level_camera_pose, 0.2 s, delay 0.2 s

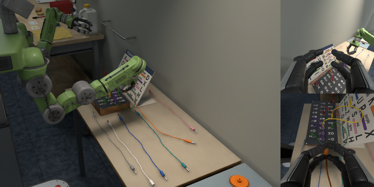R -83 858 1596, -29 81 52, 88 0 48, 0, tips 18 -3 146, 18 7 146, -18 5 146, -18 -12 147. L -321 609 1921, 93 29 -24, -25 0 -97, 21, tips 18 18 147, 18 -18 147, -18 -19 147, -18 19 146. Base. Camera 1051, 0 49 87, 100 -1 0
R479715649471581552588500548000t500500500i500500500m500500500r500500500 L420652730593529476475500403021t500500500i500500500m500500500r500500500 B500500500

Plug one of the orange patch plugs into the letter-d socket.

R478714649472581552588500548000t500514493i500480489m500480489r500523489 L418652730593528476475500403020r500500501
